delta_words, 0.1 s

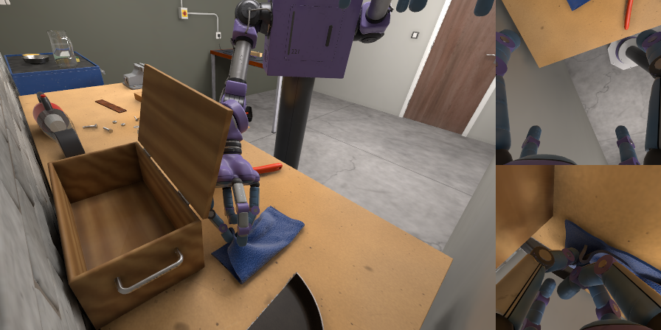R -9 432 381, 11 74 -67, 96 9 25, 3, tips 0 -12 179, -23 0 138, -1 10 178, -68 0 179. L 289 -22 528, 0 100 0, -92 0 39, 195, tips 0 110 179, 110 0 179, 0 -110 179, -110 0 179. Camera 478, 3 54 84, 100 -5 0

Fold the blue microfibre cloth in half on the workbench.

R right 1 up 2 tipnear 1 ccw 1 tipleft 2 close 2t500508496i500500500m501495498r500500500 L right 0
